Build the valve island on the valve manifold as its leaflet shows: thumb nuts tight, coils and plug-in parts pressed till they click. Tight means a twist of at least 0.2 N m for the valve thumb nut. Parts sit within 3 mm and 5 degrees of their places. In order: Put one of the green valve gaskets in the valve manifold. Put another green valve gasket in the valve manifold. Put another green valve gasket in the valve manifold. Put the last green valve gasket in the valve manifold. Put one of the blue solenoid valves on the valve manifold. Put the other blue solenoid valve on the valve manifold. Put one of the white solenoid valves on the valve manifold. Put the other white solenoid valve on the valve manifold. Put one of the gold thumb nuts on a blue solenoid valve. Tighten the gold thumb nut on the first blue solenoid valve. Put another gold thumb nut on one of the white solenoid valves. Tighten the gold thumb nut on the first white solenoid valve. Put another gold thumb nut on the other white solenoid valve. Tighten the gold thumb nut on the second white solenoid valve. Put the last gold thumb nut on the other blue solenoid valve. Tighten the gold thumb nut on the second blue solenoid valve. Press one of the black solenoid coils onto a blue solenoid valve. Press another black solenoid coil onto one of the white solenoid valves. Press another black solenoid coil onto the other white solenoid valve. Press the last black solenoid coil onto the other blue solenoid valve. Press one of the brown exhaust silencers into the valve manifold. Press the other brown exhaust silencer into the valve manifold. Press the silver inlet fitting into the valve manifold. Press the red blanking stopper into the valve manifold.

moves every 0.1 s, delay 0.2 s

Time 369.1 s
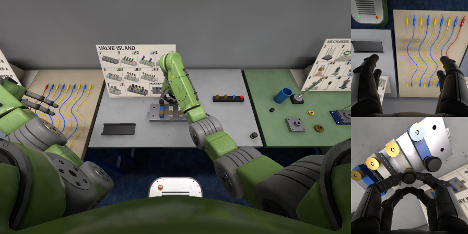C562 R495669365501600500413501549020t518482646i518518646m482505646r482495646e526620296 L355627325500600500400500501126t518574647i518426647m482426647r482574647e412589278 E500562

hold
hold
R501498498
R501497498
R501497498
hold
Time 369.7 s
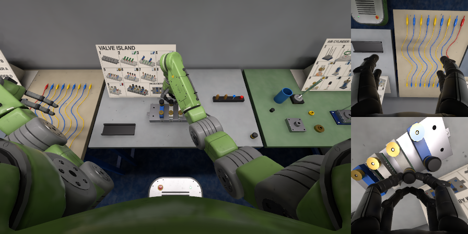C562 R496669365502600500413502549020t518482646i518518646m482505646r482495646e526620295 L356627325500600500400500501126t518574647i518426647m482426647r482574647e412589277 E500562

hold
hold
hold
R501499498
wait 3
R501498499t500515494i500480492m500481490r500519490
R501498499500501500500t500506498i500491497m500492496r500508496
Rt500499500i500501500m500501500r500499500
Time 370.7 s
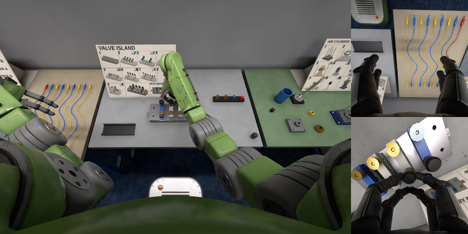C562 R496669364502600500413501549020t518482646i518518646m482505646r482495646e526620295 L356627325500600500400500501126t518574647i518426647m482426647r482574647e412589277 E500562

R501497499t500499500i500501500
R501492499500499500500t500499500i500501500m500501500r500499500
R502486499t500498500i500502500m500502500r500498500
R504482499500500501500t500496500i500504500m500504500r500496500
R508481497t500490500i500509500m500516500r500485500
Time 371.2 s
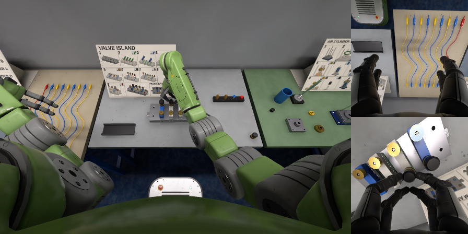C562 R496666365502600500413501549026t518479647i518521647m482508646r482493646e526619295 L356627325500600500400500501126t518574647i518426647m482426647r482574647e412589277 E500562

R519485492500500500500t500493500i500506500m500517500r500482500
R531491488t500498500i500502500
R544497483t500502500m500507500
R553501480
R558503478
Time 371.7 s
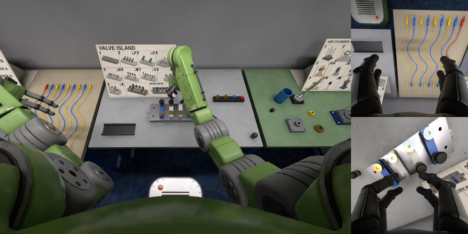C562 R506659361501600501413500549040t518471647i518527647m482525646r482475646e531619293 L356627325500600500400500501126t518574647i518426647m482426647r482574647e412589277 E500562

R559505478t500501500
R558507479
R556510479
R554515480
R548519482
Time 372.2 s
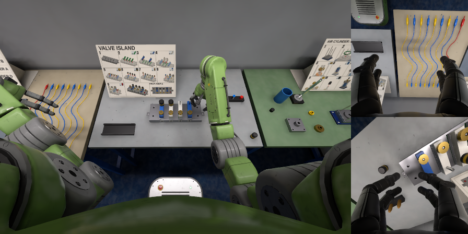C562 R536661350500600501413500549038t518473647i518527647m482527646r482473646e544624279 L355627325500600500400500501126t518574647i518426647m482426647r482574647e411589278 E500562

R537523486
R525524490
R514518494
R506511497
R502506499
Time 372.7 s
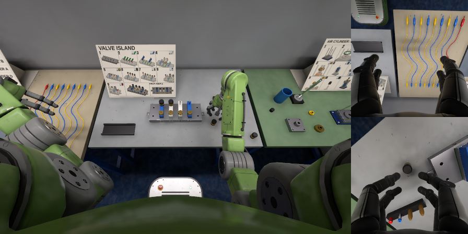C562 R556672343501600500413500549038t518473647i518527647m482527646r482473646e550630270 L355627325500600500400500501126t518574647i518426647m482426647r482574647e411589278 E500562

R501503499
R501501499
hold
R501500499
hold
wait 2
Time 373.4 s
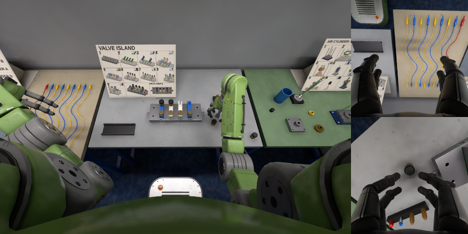C562 R556675343501600500413501549038t518473647i518527647m482527646r482473646e551632269 L355627325500600500400500501126t518574647i518426647m482426647r482574647e411589278 E500562

R500507498
R500514498
R500518498
R501518498
R501513499
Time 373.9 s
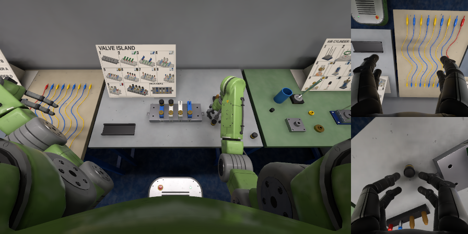C562 R556679343501600500413501549038t518473647i518527647m482527646r482473646e551634268 L355627325500600500400500501126t518574647i518426647m482426647r482574647e411589278 E500562

R501508500
R501504499
hold
hold
hold
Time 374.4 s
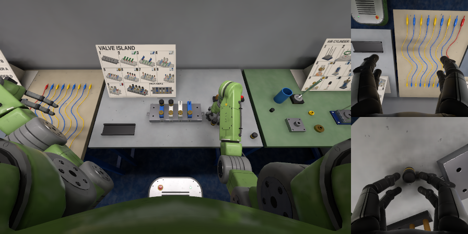C562 R556685342501600500413501549038t518473647i518527647m482527646r482473646e550636267 L355627325500600500400500501126t518574647i518426647m482426647r482574647e411589278 E500562

hold
hold
R501500499
hold
R501500499
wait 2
Rt500503500i500497500m500498500r500502500
R501500500500501500500t500505500i500495500m500496500r500504500
Rt500505500i500495500r500504500
Rt500505500i500494500m500496500r500504500
Rt500505500i500495500m500496500r500504500
